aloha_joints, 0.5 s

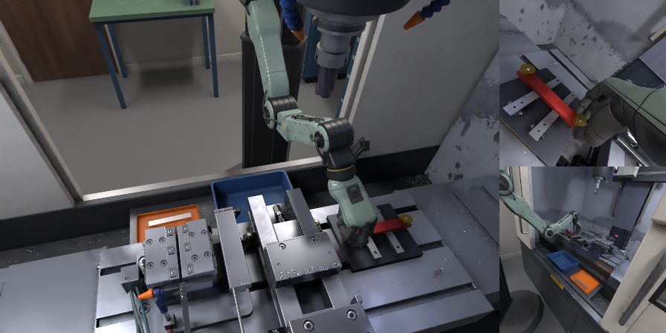R joints -40 39 85 4 -87 -6, 599 482 1019, 0 0 -100, 67 74 0, 25, tips 19 31 148, 31 75 150, 8 75 149, -13 48 80. Torso joints 669. Base. Camera 1119 414 1730, -64 -26 -73, -39 92 2
[-0.699, 0.673, 1.491, 0.077, -1.523, -0.112, 0.22, 0.019, 0.031, 0.148, 0.031, 0.075, 0.150, 0.008, 0.075, 0.149, -0.013, 0.048, 0.080, 0.669, 0.000, 0.000, 0.000]

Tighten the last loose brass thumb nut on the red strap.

[-0.724, 0.663, 1.509, -0.003, -1.527, -0.002, 0.04, 0.022, 0.056, 0.142, 0.029, 0.065, 0.147, 0.007, 0.063, 0.146, -0.013, 0.048, 0.074, 0.669, 0.000, 0.000, 0.000]
